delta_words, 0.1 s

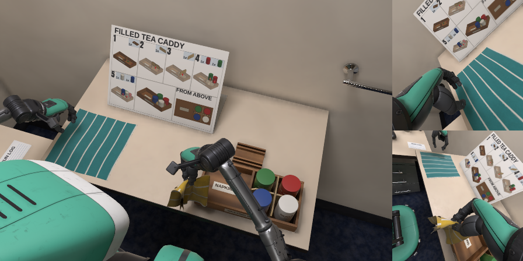R -21 906 460, -6 97 -23, -40 19 89, 0, tips 14 39 125, 25 50 126, 6 52 126, -10 43 56, -22 42 51. L -444 990 710, 0 100 0, -46 0 -89, 34, tips 15 -22 124, 24 -71 125, 6 -71 126, -10 -40 66, -21 -39 60. Base. Camera 1072, 0 82 57, 100 0 0

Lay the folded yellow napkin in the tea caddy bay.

R right 11 near 13 tipnear 2 cw 7 tipright 1t502515495i498494498m499493497r499499500l500500500 L right 0 open 1t500500500i500500500m500500500l500500500 B500500500
